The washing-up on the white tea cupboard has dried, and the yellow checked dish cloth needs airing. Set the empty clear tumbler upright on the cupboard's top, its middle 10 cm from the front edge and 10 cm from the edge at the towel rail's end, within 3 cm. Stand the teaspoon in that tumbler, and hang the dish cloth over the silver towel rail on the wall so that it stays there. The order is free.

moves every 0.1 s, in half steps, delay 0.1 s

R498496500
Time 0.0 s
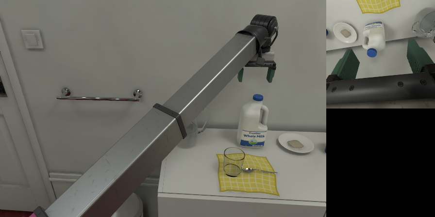C529 R585598475500600500401500510094e568557459

R496504496504494494500
R495516488511484487500
R491530475509472489500
R488536467502466496500
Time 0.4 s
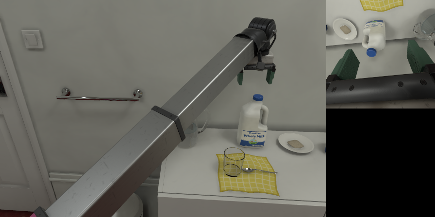C529 R584601473505600504400505503094e566559456

R488538467496462502500
R486538467494462502500
R486540469494462504500
R486540471494462504500
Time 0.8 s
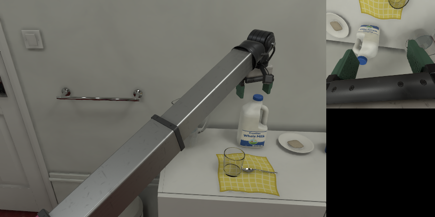C529 R582609466504600503403504476094e563567449

R488538473494462504500
R486536473496462504500
R487536475498462502500
R489536477498462500500
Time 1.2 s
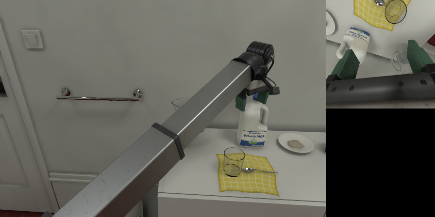C529 R580618460500600500413500450094e562575445

R489534477500462500500
R489534479500462500500
R489534481500462500500
R491532483500462500500
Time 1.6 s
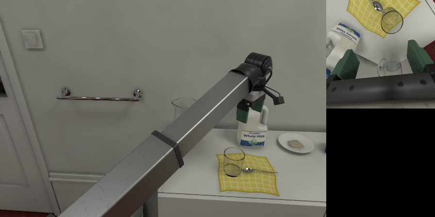C529 R578626456500600500430500428094e560582440

R489538481500464500500
R487552481500464498500
R485562481500462498500
R485566485500462500500
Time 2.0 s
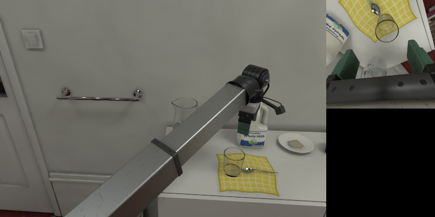C529 R576636452500600500452500412094e558591436

R486562493500462500500
R486560501500462500500
R488552507500466500500
R491542511500470500500
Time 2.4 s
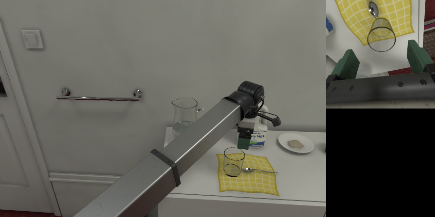C529 R573649451500600500477500403094e555603434

R495526510500480500500
hold
R498498502
hold
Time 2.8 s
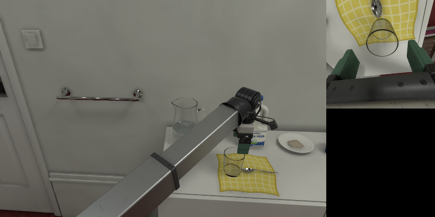C529 R573654452500600500489500401094e555609435

hold
hold
R498496500
R496494500
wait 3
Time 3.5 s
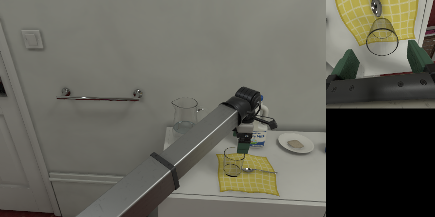C529 R572654452500600500489500401094e554609435

R492516502
R484536503
R480554503
R484560503
R490562501
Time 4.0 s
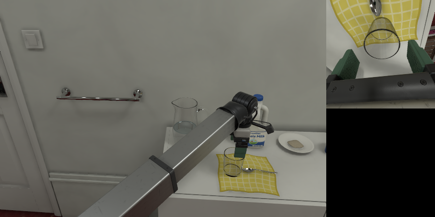C529 R570660452500600500489500401094e552615436

R494558502
R496554500
R498546500
R498526502
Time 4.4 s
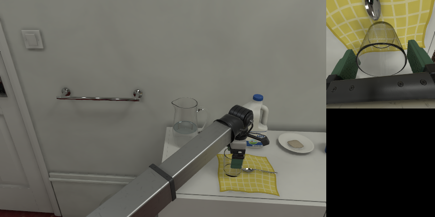C529 R569673452500600500489500401094e551627435

R498508502
hold
R500496500498500500460
R498496500498500500460
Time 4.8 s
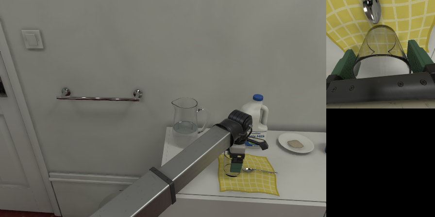C529 R569677452500600500489500401094e551630435

R498498500500500500460
R498498500500500500460
R500498502500500500490
R498498502500500498490
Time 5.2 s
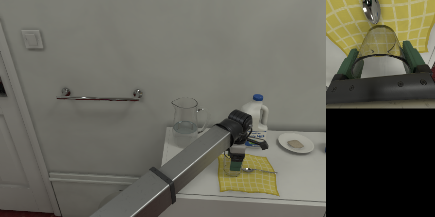C529 R569677452500600500489500401077e551630436

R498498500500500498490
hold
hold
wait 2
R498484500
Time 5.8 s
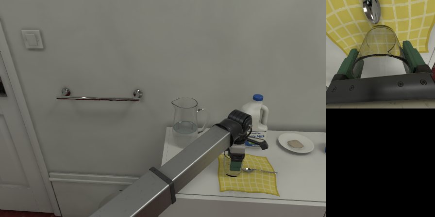C529 R569677452500600500489500401078e550630435

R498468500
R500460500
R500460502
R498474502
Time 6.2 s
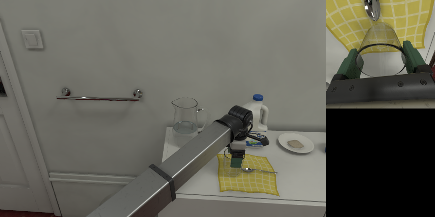C529 R569671452501600500489500401078e550626435

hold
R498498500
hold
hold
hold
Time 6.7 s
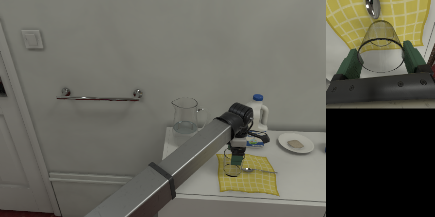C529 R569669452501600500489500401079e550623436

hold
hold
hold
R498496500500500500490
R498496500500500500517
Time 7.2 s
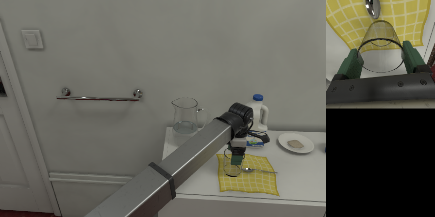C529 R569669452501600500489500401077e550623436

hold
hold
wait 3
R500512502
R500528502
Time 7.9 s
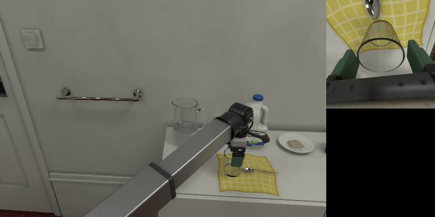C529 R569669452500600500489500401094e550623435

R502536500500498502500
R502532500
R500520500500500500500
hold
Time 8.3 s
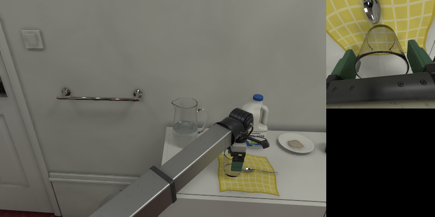C529 R569676452499600500490500401094e551629436

hold
R498496500500500500460
R498496500500500500460
R500496500500500500460
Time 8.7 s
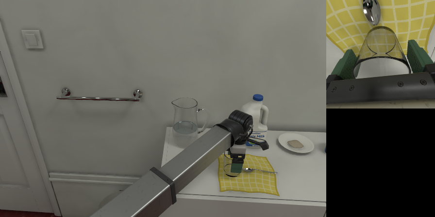C529 R569677452500600500489500401094e551630435

R500498502500500500460
R498498502500500500490
R498498500500500500490
R498498500500500500490
hold
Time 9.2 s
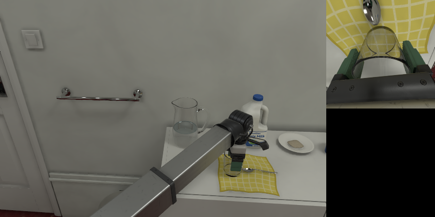C529 R569677452500600500489500401078e551630435

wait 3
R498482500
R498468500
R498458500
R498460502
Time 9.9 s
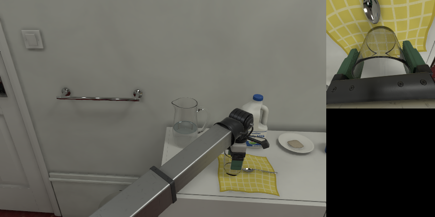C529 R569674452500600500489500401078e551628435

R498472502
hold
R498494500
hold
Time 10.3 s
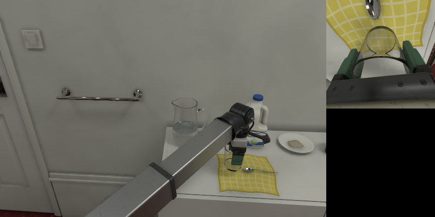C529 R569669452500600500489500401078e551623435

R494494500
R476496499
R450496497
R422496497
R402496496
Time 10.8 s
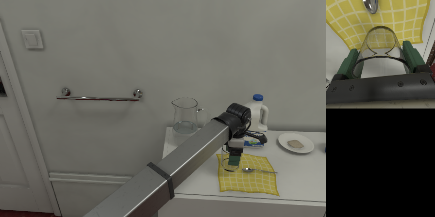C529 R565669452500600500489500401078e547623435

R394496496
R392496496
R394496496
R396496494
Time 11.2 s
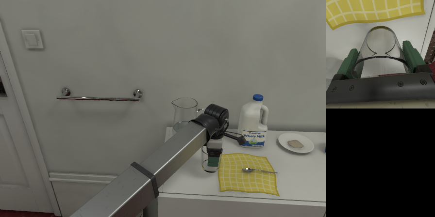C529 R544669451500600500489500401078e527624433

R402500494
R414508497
R444522499
R476532501
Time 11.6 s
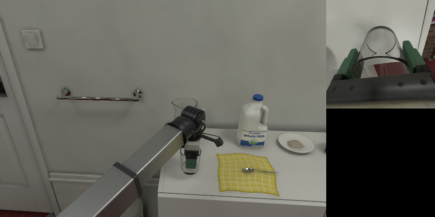C529 R524670449500600500489500401078e508625431

R494530502
R498520500
R498506500
hold
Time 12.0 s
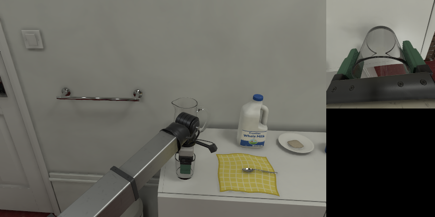C529 R521677449500600500489500401078e505631430

hold
R500498500500500500516
hold
hold
hold
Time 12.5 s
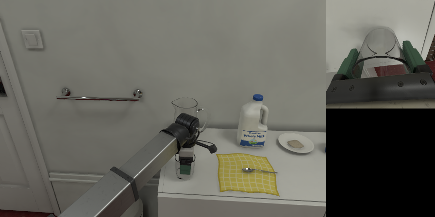C529 R521677449500600500489500401083e505631430

hold
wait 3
R498472502
R500442500
R506414500
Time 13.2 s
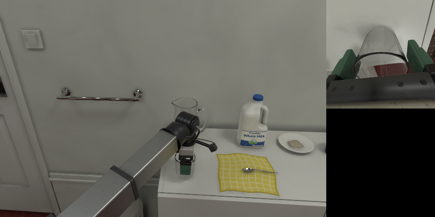C529 R521674449500600500489500401094e505629430

R520406499
R556432501
R592472502500500500494
R612502501500500502500
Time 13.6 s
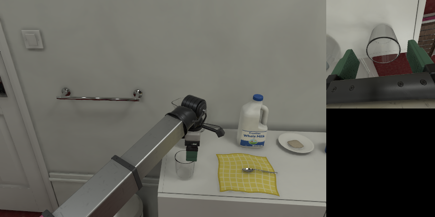C529 R529659449500600500489500401094e511615431

R614512501500500504482
R612520501500500506500
R610526501500500506488
R610530501502502506500
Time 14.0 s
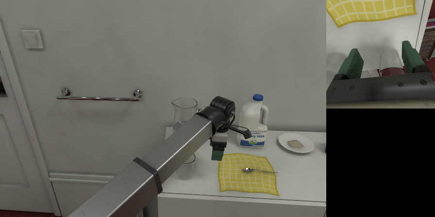C529 R552662450496600500489500401064e534616432

R608528500502502506489
R608528500502500508500
R608528500500500508488
R606532500500500508500
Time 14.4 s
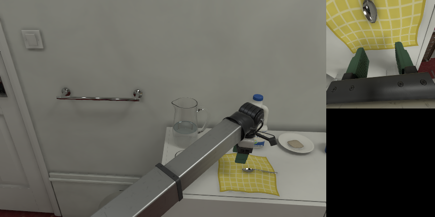C529 R575669450490600501489500401041e558622433

R602532500502500506495
R586536501502500504500
R568540500
R548542501500500502500
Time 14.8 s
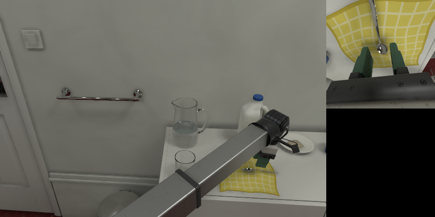C529 R595676450486599502489500401036e581629434

R534538502
R518524501
hold
hold
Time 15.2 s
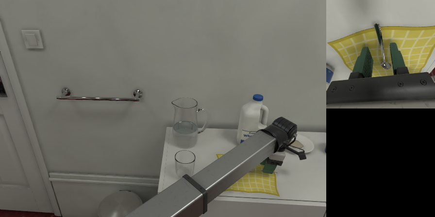C529 R602684450485599502489500401036e589636434

hold
R498500500500502498500
R498504498500504498500
R496508498500504500500
R496508498500504500490
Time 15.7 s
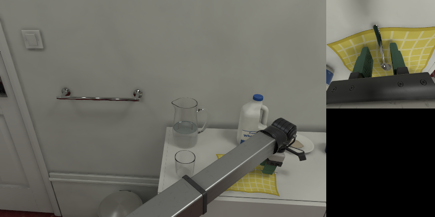C529 R601684449486599502487500401036e589637434

R496508500
R498508500
R498508500
R500508500
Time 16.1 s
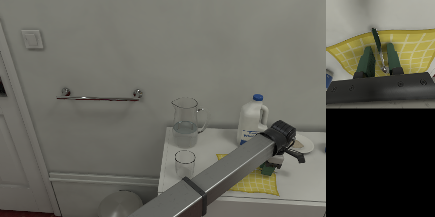C529 R601687449486599502486500401026e588639433

R500510500
R498510502
R498496502
hold
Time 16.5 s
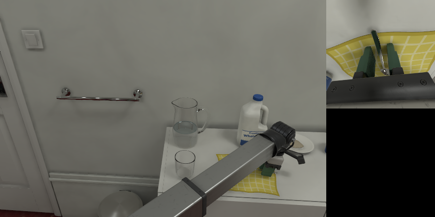C529 R601688449486599502486500401026e588640433

R498498500
hold
hold
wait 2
R498496502500500500490
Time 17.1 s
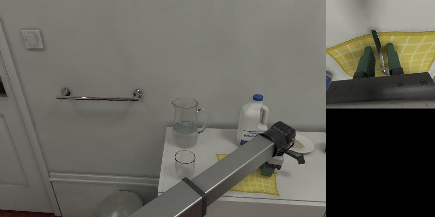C529 R601688449486599502486500401026e588640433

R498496502500500500490
R498496502500500500491
R498496500500500500492
hold
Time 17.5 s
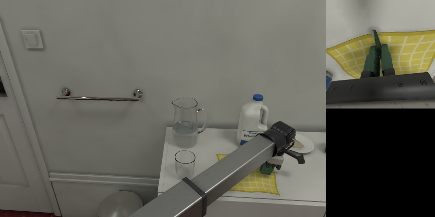C529 R601687449486599502486500401008e588640433

hold
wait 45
R500488500
R500476500
R498462500
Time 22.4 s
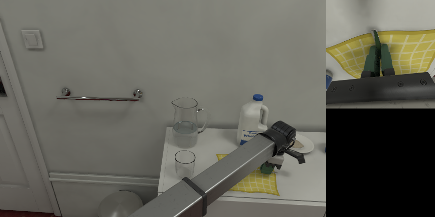C529 R601686449486599502486500401007e588639433

R498456502
R498468502
hold
hold
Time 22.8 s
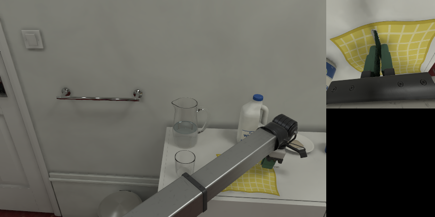C529 R601680449486599502486500401007e588633433

hold
R498496500
R488488499498500494500
R472476500497500486500
R452460499497498476500
R438450498496498468500
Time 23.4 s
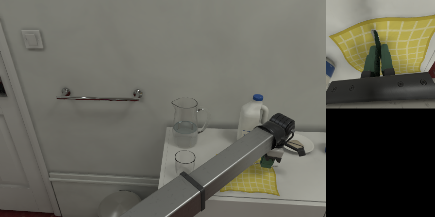C529 R599678449490599501486500401007e584631434

R430444498496498464500
R430444500494500462500
R430442500494500462500
R430440500494498464500
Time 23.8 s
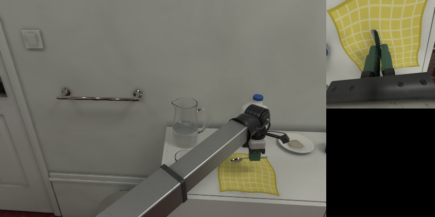C529 R586668449515599498487500401007e560622433

R430442498496498464500
R430440498496500464500
R430440498496500464500
R428442500494498464500
